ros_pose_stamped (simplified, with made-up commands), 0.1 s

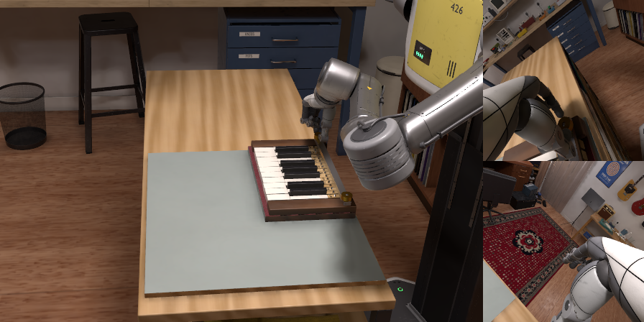R 594 -317 593, 0 0 -100, 100 0 0, 104, tips 9 -10 133, 25 112 135, 7 113 135, -11 113 131. L 314 -163 62, 0 0 -100, 12 99 0, 10, tips 17 -35 122, 17 -74 123, 7 -47 80, -11 -43 71. Camera 1038 1061 810, -33 -79 -51, -93 37 3
right_pose: {position: {x: 0.5945, y: -0.3173, z: 0.5931}, orientation: {x: -0.707, y: -0.707, z: 0.000, w: 0.001}}
right_gripper: {position: 0.1037}
right_thumb: {thumb_x: 0.0088, thumb_y: -0.0099, thumb_z: 0.1331}
right_index: {index_x: 0.0249, index_y: 0.1122, index_z: 0.1349}
right_middle: {middle_x: 0.0065, middle_y: 0.1127, middle_z: 0.1353}
right_ring: {ring_x: -0.0114, ring_y: 0.1131, ring_z: 0.1313}
left_pose: {position: {x: 0.3138, y: -0.1633, z: 0.0621}, orientation: {x: -0.062, y: -0.998, z: -0.002, w: 0.001}}
left_gripper: {position: 0.0097}
left_thumb: {thumb_x: 0.0171, thumb_y: -0.0348, thumb_z: 0.1221}
left_index: {index_x: 0.0174, index_y: -0.0742, index_z: 0.1233}
left_middle: {middle_x: 0.0067, middle_y: -0.0471, middle_z: 0.0798}
left_ring: {ring_x: -0.0105, ring_y: -0.0434, ring_z: 0.0715}

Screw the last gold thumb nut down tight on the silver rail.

right_pose: {position: {x: 0.5949, y: -0.3185, z: 0.5925}, orientation: {x: -0.707, y: -0.707, z: 0.000, w: 0.001}}
left_pose: {position: {x: 0.3134, y: -0.1643, z: 0.0613}, orientation: {x: -0.084, y: -0.996, z: -0.003, w: 0.001}}
left_gripper: {position: 0.0000}
left_thumb: {thumb_x: 0.0171, thumb_y: -0.0348, thumb_z: 0.1231}
left_index: {index_x: 0.0174, index_y: -0.0712, index_z: 0.1233}
left_middle: {middle_x: 0.0067, middle_y: -0.0471, middle_z: 0.0808}
left_ring: {ring_x: -0.0115, ring_y: -0.0434, ring_z: 0.0715}
